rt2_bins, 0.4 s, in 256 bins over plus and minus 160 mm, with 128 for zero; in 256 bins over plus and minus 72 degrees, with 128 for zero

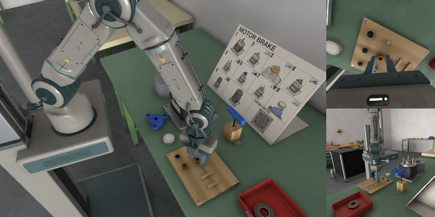R 439 -246 36, -1 1 -100, 63 -78 -1, 28. Base. Camera 247 -672 737, 15 70 -70, 95 -29 -8

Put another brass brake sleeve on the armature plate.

0 128 128 124 128 127 128 190 128 128 128
